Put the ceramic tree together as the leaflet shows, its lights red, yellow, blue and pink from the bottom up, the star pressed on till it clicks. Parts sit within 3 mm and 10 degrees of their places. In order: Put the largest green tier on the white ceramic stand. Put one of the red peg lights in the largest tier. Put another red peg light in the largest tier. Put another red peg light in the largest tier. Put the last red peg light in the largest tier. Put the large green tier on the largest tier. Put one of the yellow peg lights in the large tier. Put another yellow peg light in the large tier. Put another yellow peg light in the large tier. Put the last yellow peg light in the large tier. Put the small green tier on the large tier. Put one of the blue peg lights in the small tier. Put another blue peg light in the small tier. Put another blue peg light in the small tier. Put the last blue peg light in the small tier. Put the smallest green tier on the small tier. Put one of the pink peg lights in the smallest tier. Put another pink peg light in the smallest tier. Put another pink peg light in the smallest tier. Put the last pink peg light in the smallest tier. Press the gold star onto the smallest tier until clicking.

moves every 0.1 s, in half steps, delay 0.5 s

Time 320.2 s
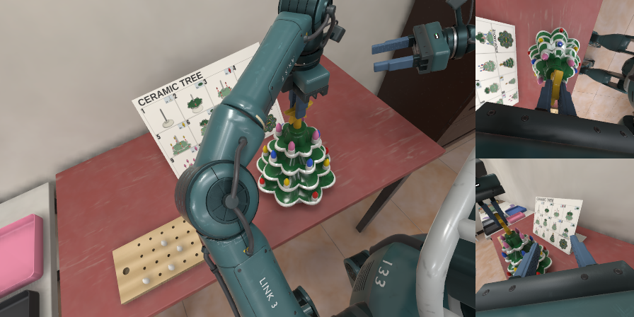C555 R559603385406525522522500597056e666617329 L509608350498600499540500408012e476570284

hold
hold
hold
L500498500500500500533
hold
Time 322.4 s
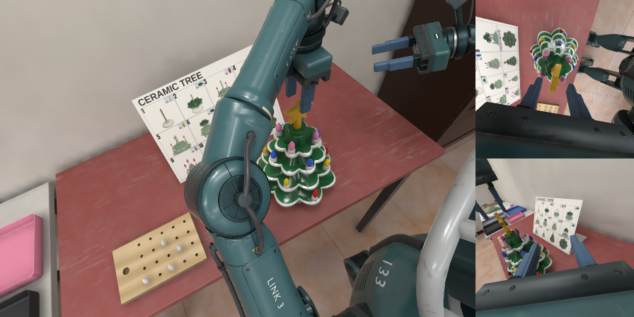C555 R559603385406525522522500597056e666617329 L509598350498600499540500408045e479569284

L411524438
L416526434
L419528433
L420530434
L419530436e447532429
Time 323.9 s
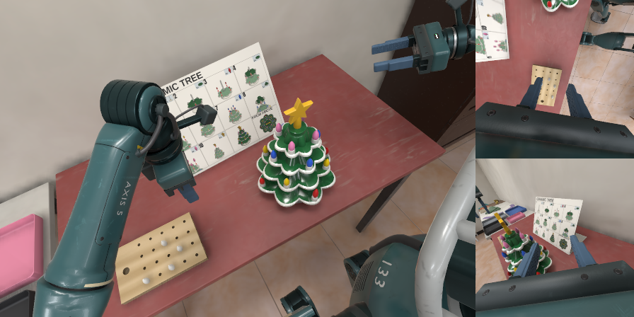C555 R559603385406525522522500597056e666617329 L452609310498600500540500408045e436582239

hold
L502502501500502500481
L507504500501506503500
L517508499500512504500
L527512497501516505500
L538518499500522507500
L546524497499528509500
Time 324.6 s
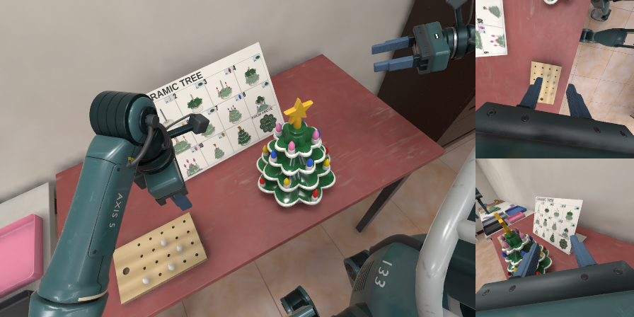C555 R559603385406525522522500597056e666617329 L449611307498600499539500408045e435583237

L552526498501532510500e504490505
L555528498501534510500
L556528496501534510500
L558528497500536512500
L557528499502536513500
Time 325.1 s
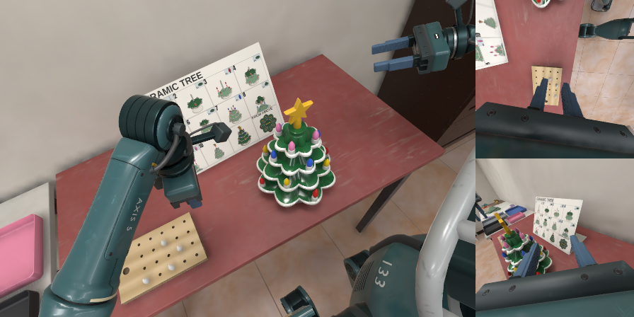C555 R559603385406525522522500597056e666617329 L456614307493600500526502403026e435583238

L557528499503536511500
L558528497501536510500e516484521
L558528497500534512500
L559528498500534512500
L560530501501536510500
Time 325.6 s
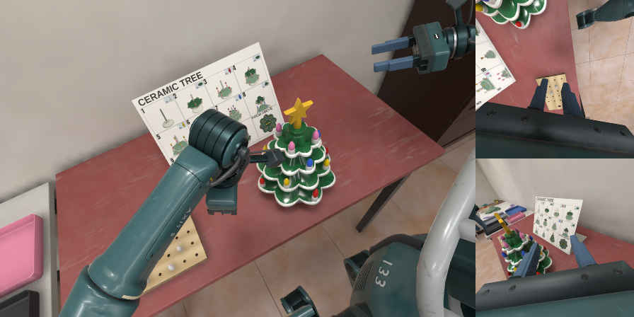C555 R559603385406525522522500597056e666617329 L471621306483598505494504400026e436581241

L558530504502536508500
L559530507504536509500e528482540
L559532510504536509500e533480543
L561534515505536508500e535484546
L562536521503536506500
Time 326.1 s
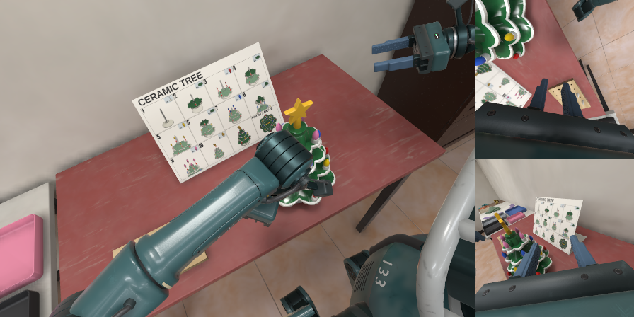C555 R559603385406525522522500597056e666617329 L487629306475596513463502407026e441577248

L563538523504536505500
L562540525505536503500
L563540528505538503500
L558536527505536503500e540502549
L555534525505532503500
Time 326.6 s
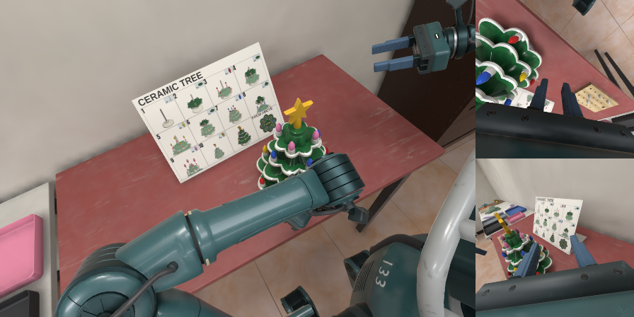C555 R559603385406525522522500597056e666617329 L503637308473593524435501424026e448572259

L542532523505526503500
L530532525503520502500
L514532524
L498530522500504500500
L494524518
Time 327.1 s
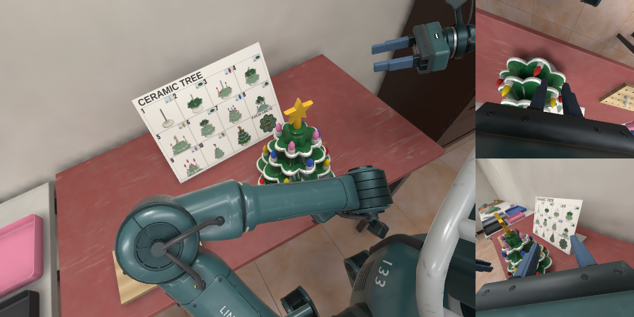C555 R559603385406525522522500597056e666617329 L520647314479591536414500449026e459572274

L495518513
hold
hold
L500500500
hold
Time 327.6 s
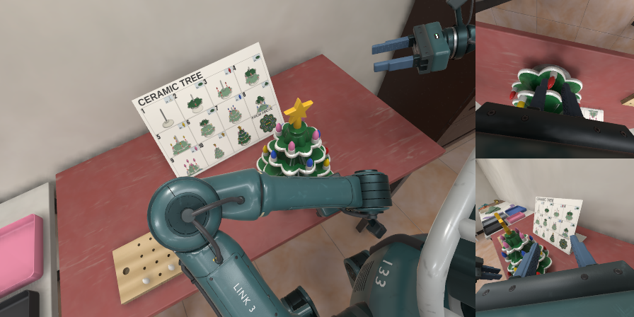C555 R559603385406525522522500597056e666617329 L524656320482590540408499460026e464576282

hold
L499504502
L498508503
L498510508
L498512508
L498514508503500499500
L498514508
L497512510
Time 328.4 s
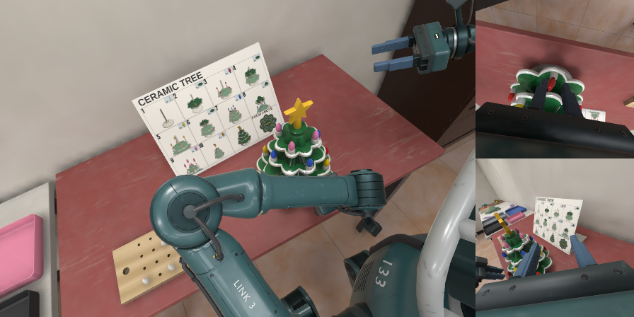C555 R559603385406525522522500597056e666617329 L524657321482590540408500460026e464577284

L498512511
L499510509
L499508506
L499506502
hold
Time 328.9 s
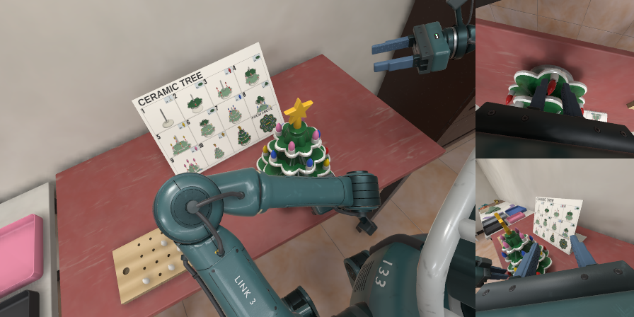C555 R559603385406525522522500597056e666617329 L523661323483590541408500460026e464579285

L500500500
hold
L500500500500500500497
L500500500500500500496
L500500500500500500497
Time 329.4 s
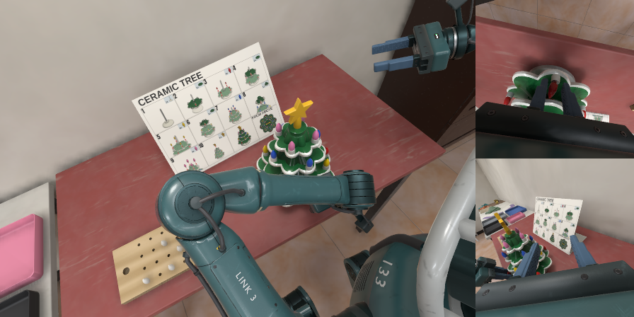C555 R559603385406525522522500597056e666617329 L523663325483590541408500460026e464581287

hold
L500500500500500500497
hold
L500500500500500500497
hold
L500500500500500500497
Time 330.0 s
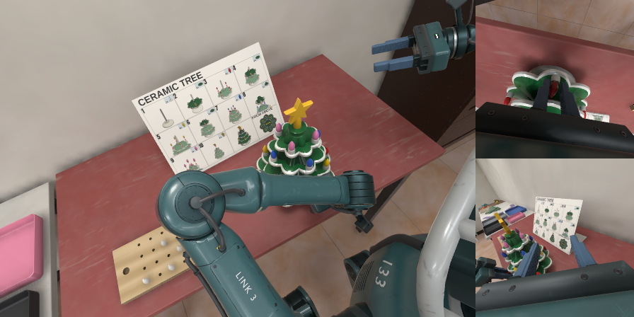C555 R559603385406525522522500597056e666617329 L523663325483590541408500460020e464581287

hold
hold
L500500500500500500496
L500500500500500500508
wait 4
L500500500500500500514
L500500500500500500512
hold
hold
hold
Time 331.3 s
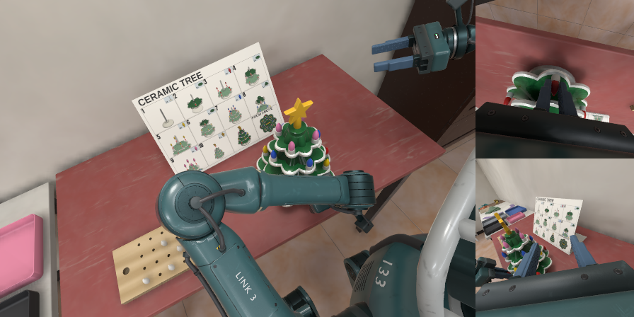C555 R559603385406525522522500597056e666617329 L523663325483590541408500460014e464581287

hold
L502494497
L502488492
L504482489
L505480484e504484486
L506478485e504482486
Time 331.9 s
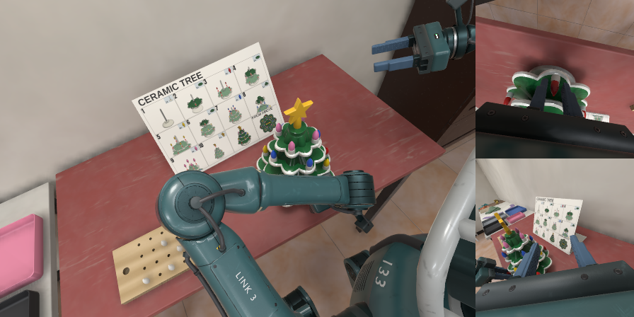C555 R559603385406525522522500597056e666617329 L523663325483590541408500460026e464581287

L506478485
L506476485
L507474481
L506468474
L501462470498500499500
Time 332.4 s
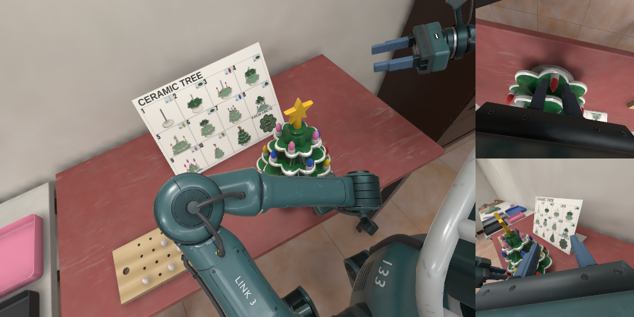C555 R559603385406525522522500597056e666617329 L524659322483590541408500460026e464578285

L481460470497498498500
L457462470495494497500
L436460467492492498500e436502432
L422456463492490498500e428510418
L414456461490490497500e423522410
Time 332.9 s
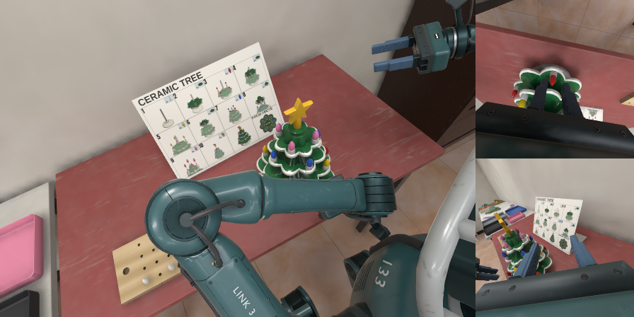C555 R559603385406525522522500597056e666617329 L526652317483590541408500460026e464574281

L410460463490492497500e427534408
L405464465490494497500e431544404
L405470465492494498500e441550407
L410474468493494496500e452550416
L415478471492494498500e463548425
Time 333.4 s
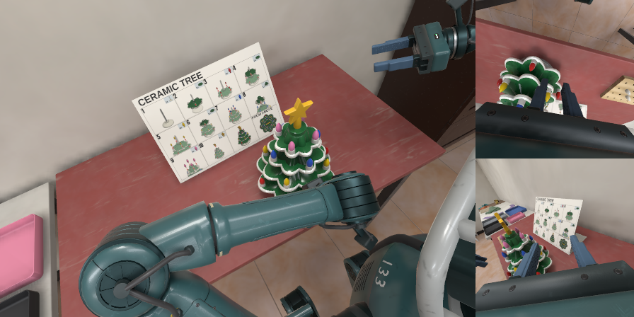C555 R559603385406525522522500597056e666617329 L511641308483592535411501455026e451574266

L431484475494496499500e476540442
L446488482496496500500e483532458
L462492489e490520473
L476496493497498501500
L488498497
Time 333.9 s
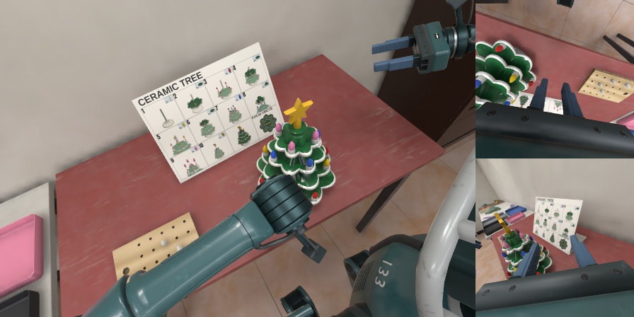C555 R559603385406525522522500597056e666617329 L488632299486595527413501450026e434586242

hold
hold
hold
hold
hold
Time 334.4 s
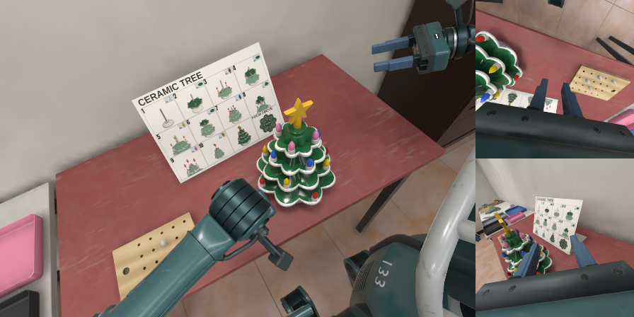C555 R559603385406525522522500597056e666617329 L477630295486596524414500448026e430593231

hold
hold
hold
hold
hold
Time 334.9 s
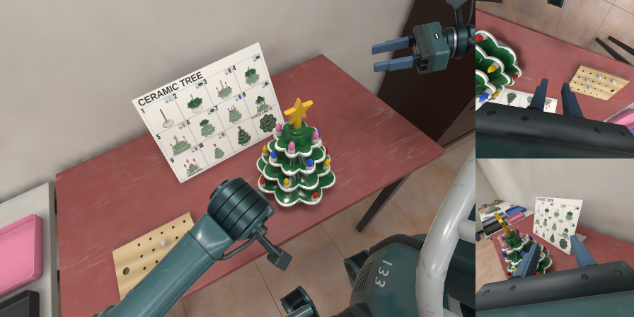C555 R559603385406525522522500597056e666617329 L476630295485596524415500448026e430594231

hold
hold
hold
hold
hold
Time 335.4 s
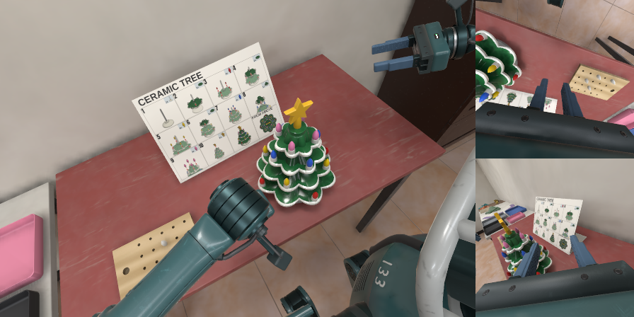C555 R559603385406525522522500597056e666617329 L476630296485596524415500448026e430593231

done
